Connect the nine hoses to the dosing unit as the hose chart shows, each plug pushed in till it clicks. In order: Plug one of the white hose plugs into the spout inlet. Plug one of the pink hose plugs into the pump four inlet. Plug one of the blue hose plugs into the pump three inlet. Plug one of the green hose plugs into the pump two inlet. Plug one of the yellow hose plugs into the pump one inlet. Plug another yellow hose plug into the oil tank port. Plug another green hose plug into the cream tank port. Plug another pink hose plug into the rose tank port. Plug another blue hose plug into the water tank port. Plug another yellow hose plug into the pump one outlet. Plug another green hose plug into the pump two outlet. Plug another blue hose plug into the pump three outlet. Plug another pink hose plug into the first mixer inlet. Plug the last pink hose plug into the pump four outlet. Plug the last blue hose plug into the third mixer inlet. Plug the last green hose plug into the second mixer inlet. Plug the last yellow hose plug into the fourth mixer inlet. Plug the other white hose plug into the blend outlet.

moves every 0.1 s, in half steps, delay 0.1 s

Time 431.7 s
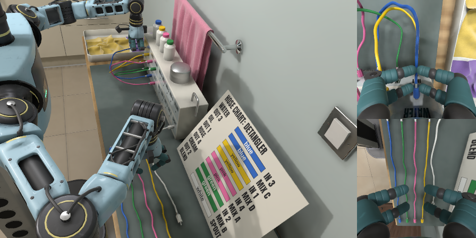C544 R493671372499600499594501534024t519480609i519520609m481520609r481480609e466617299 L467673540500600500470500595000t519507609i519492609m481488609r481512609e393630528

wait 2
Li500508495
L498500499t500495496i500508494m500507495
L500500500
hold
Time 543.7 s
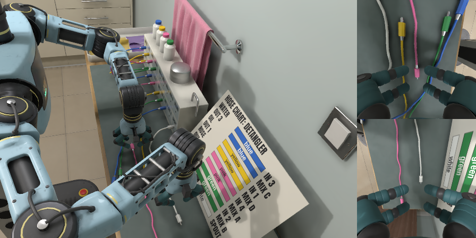C544 R516670348499600499594501534024t519480609i519520609m481520609r481480609e460613295 L479691409501600499403501475023t519520609i519480609m481480610r481520609e445632479

L501514483500490500500
L501510489
hold
hold
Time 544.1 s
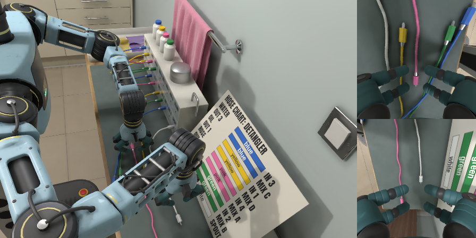C544 R516670348499600499594501534024t519480609i519520609m481520609r481480609e460613295 L479694406501600499405500469023t519520609i519480609m481480610r481520609e445633475

hold
hold
L499504502498500499500
L500508500
L500512500
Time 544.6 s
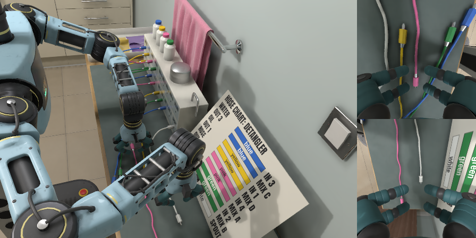C544 R516670348499600499594501534024t519480609i519520609m481520609r481480609e460613295 L479695405501600498405500469023t519520609i519480609m481480610r481520609e445634475

L500512500500502500500
L500512500
L497512501
L497512501
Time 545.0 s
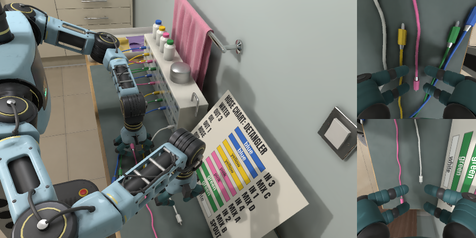C544 R516670348499600499594501534024t519480609i519520609m481520609r481480609e460613295 L480697405501600498405500470023t519520609i519480609m481480610r481520609e445635475

L497514501
L499514502
L499514502
L499510502
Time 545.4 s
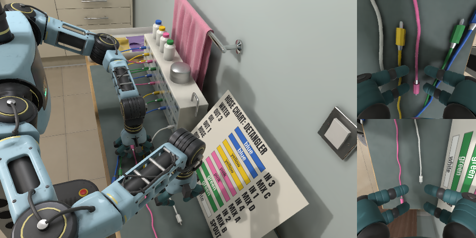C544 R516670348499600499594501534024t519480609i519520609m481520609r481480609e460613295 L480700405501600498405500470023t519520609i519480609m481480610r481520609e445636474

L497508501
hold
L497504501
L497504501
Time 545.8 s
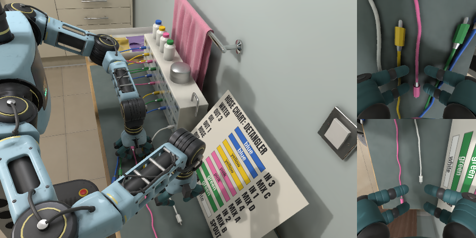C544 R516670348499600499594501534024t519480609i519520609m481520609r481480609e460613295 L480701405501600498405500470023t519520609i519480609m481480610r481520609e445636474

L497504501
L497504501
L499504502
hold
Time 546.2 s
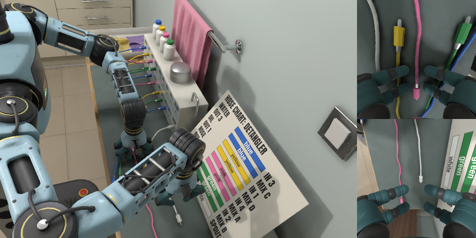C544 R516670348499600499594501534024t519480609i519520609m481520609r481480609e460613295 L480702405501600498405500470023t519520609i519480609m481480609r481520609e444637474

L497504501
L497498501m500500499
hold
Lm500501500
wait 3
Lt500495500i500505500m500505500r500495500
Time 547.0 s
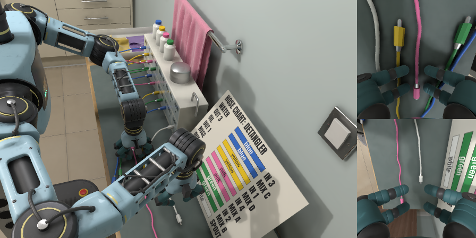C544 R516670348499600499594501534024t519480609i519520609m481520609r481480609e460613295 L480702405501600498405500470023t519520609i519480609m481481609r481520609e444637474

hold
Lt500495500i500505500m500505500r500495500
Lt500495500i500505500m500505500r500495500
Lt500495500i500505500m500505500r500495500
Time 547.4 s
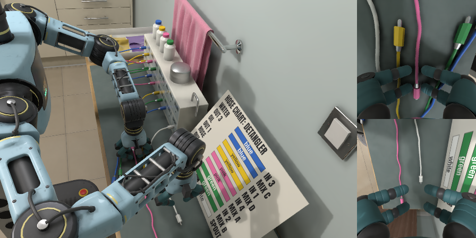C544 R516670348499600499594501534024t519480609i519520609m481520609r481480609e460613295 L480702405501600498405500470013t519515609i519485609m481486609r481515609e444637474

Lt500495500i500505500m500505500r500495500
Lt500495500i500505500m500499500r500500499
Lt500495500i500505500
Lt500495500i500505500m500499499
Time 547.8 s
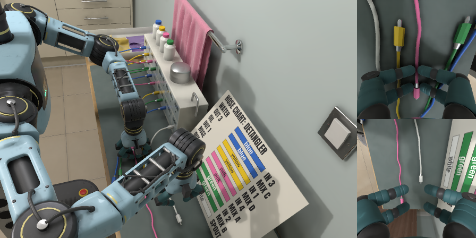C544 R516670348499600499594501534024t519480609i519520609m481520609r481480609e460613295 L480702405501600498405500470001t519508609i519491609m481487610r481514610e444637474

L497502501t500495500i500505500
Lt500494499i500506499
L497502501t500498498i500503498m500502499r500498499
L499504502t500496496i500506495m500505497r500495497
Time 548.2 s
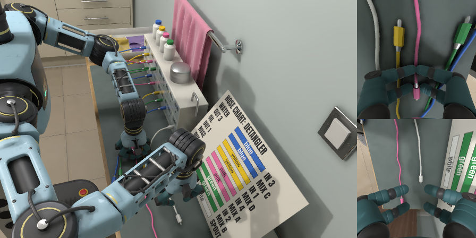C544 R516670348499600499594501534024t519480609i519520609m481520609r481480609e460613295 L480702405501600498405500470000t519506611i519492611m481486609r481514609e444637474

Li500507495m500506497
Lr500495498
L497500501
hold
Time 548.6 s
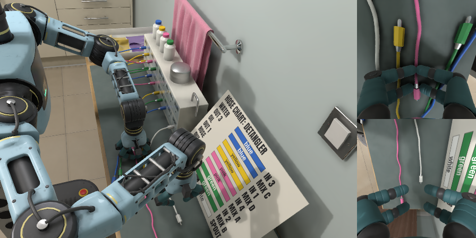C544 R516670348499600499594501534024t519480609i519520609m481520609r481480609e460613295 L480702405501600498405500470000t519506610i519492610m481488609r481513608e444637474

L497502501
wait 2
L498492499t500495496i500507495m500505497r500495497
L498486499t500494496i500509494m500507496r500493496
L499478497
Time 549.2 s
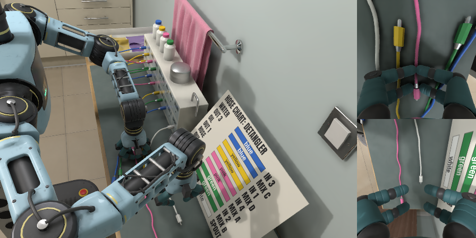C544 R516670348499600499594501534024t519480609i519520609m481520609r481480609e460613295 L480702405501600498405500470000t519506610i519492610m481488609r481513609e444637474

L498476499
L497474501
L496476503
L496478509
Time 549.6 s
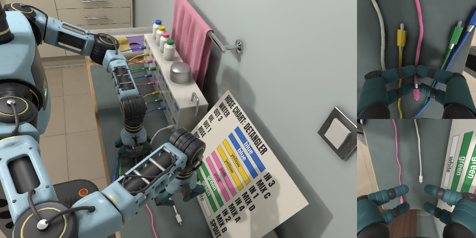C544 R516670348499600499594501534024t519480609i519520609m481520609r481480609e460613295 L480698405501600498405500470000t519506610i519492610m481488609r481512609e445636474

L493480514500502500500
L491480524
L486480533500504500500
L481478544
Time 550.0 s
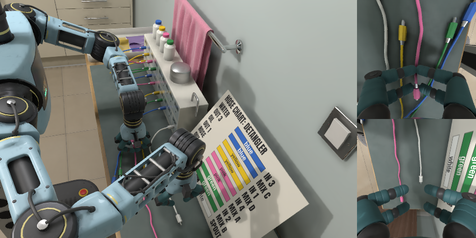C544 R516670348499600499594501534024t519480609i519520609m481520609r481480609e460613295 L479694407501600498404501471000t519506610i519492610m481488609r481512609e445634477

L476478555500504500500
L472478564502506501500
L470478572502506501500
L469478574501508503500e474482568
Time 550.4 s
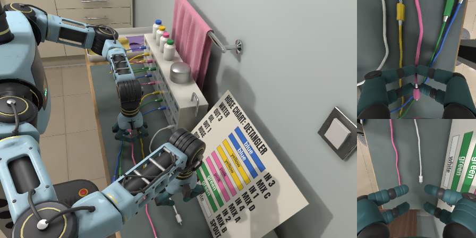C544 R516670348499600499594501534024t519480609i519520609m481520609r481480609e460613295 L475691417502600498404501473000t519506610i519492610m481488609r481512609e442633486

L470478577501508503500
L472478573502512501500
L473476571502514501500
L475472570502518501500
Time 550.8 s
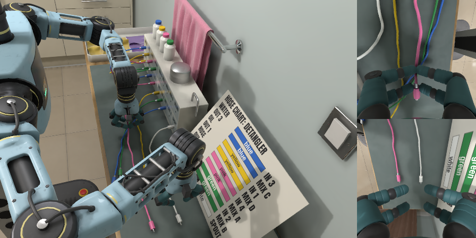C544 R516670348499600499594501534024t519480609i519520609m481520609r481480609e460613295 L471687429501600498402501479000t519506610i519492610m481488609r481512609e437630498

L477468571502524501500
L478466569501532503500
L478466569502538501500
L481468568502542501500
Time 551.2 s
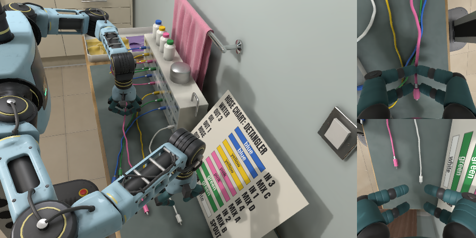C544 R516670348499600499594501534024t519480609i519520609m481520609r481480609e460613295 L467682441501600498400501494000t519506610i519492610m481488609r481512609e431627508

L483468567502544501500
L486472562502546501500
L488474558502546501500
L490480553502544501500
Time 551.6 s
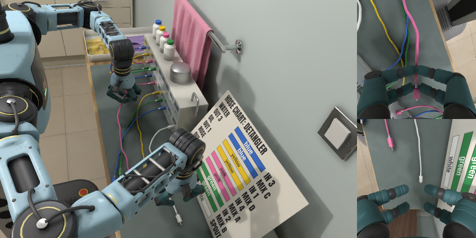C544 R516670348499600499594501534024t519480609i519520609m481520609r481480609e460613295 L464676453501600499402501520000t519506610i519492610m481488609r481512609e423623516

L495484548502542501500
L497488543502542501500
L502490538502542501500
L504492537502542501500e483484512
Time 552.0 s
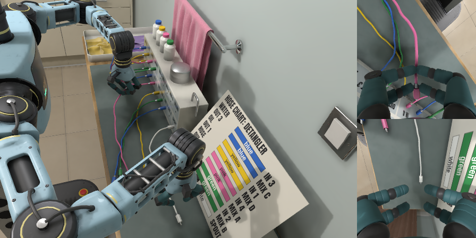C544 R516670348499600499594501534024t519480609i519520609m481520609r481480609e460613295 L464674461500600499410501544000t519506610i519492610m481488609r481512609e417621521

L507494537500540500500
L510494536500538500500
L510496534500538500500
L510496529502538501500
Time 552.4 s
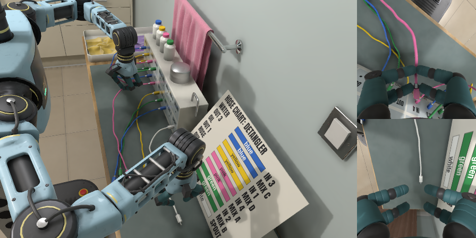C544 R516670348499600499594501534024t519480609i519520609m481520609r481480609e460613295 L466673467500600499423501564000t519506610i519492610m481488609r481512609e414619523

L512498526501536498500
L514498522501534498500
L513498519501532498500
L514498518501532498500
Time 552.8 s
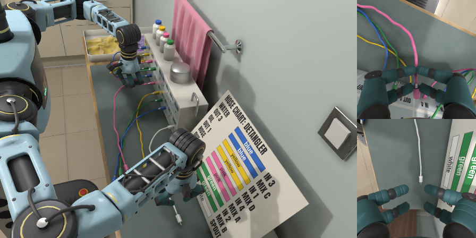C544 R516670348499600499594501534024t519480609i519520609m481520609r481480609e460613295 L468673471500600499439501579000t519506610i519492610m481488609r481512608e413618524

L514500513501532498500
L514502513500532500500
L515504511500530500500
L515504511500528500500
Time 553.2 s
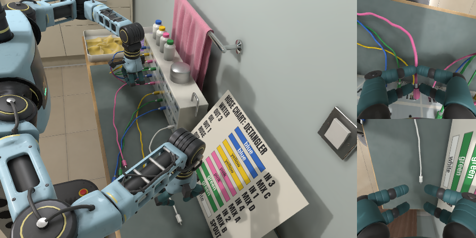C544 R516670348499600499594501534024t519480609i519520609m481520609r481480609e460613295 L471673474500600499455501589000t519506610i519492610m481488609r481512608e413618523

L515504511501524498500
L514504509501520498500
L514504509501514498500
L514502507501510498500
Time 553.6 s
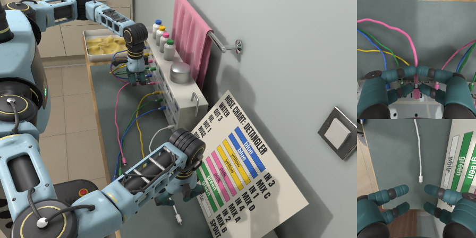C544 R516670348499600499594501534024t519480609i519520609m481520609r481480609e460613295 L474674476501600500468501595000t519506610i519492610m481488609r481512608e414618523

L516500508500506500500
L518498509500504500500
L520498509
L522500510
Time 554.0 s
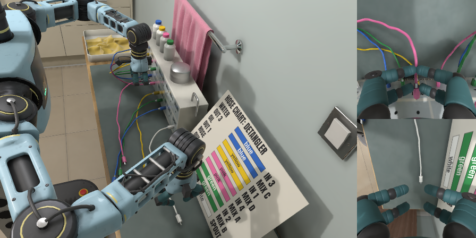C544 R516670348499600499594501534024t519480609i519520609m481520609r481480609e460613295 L477674477500600500472500596000t519506610i519492610m481488609r481512608e416618522

L522500510
L524500509
L523498509
L515498505
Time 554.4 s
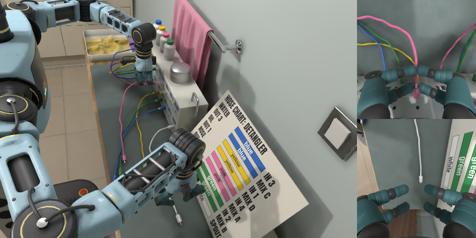C544 R516670348499600499594501534024t519480609i519520609m481520609r481480609e460613295 L482674479500600500472500596000t519506610i519492610m481488609r481512608e418619521

hold
hold
hold
L499498502
L503498504
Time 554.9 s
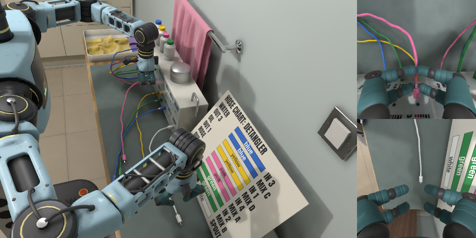C544 R516670348499600499594501534024t519480609i519520609m481520609r481480609e460613295 L483674479501600500472500596000t519506610i519492610m481488609r481512608e419619520

L505498507
L507498508
L508498506
L509498504
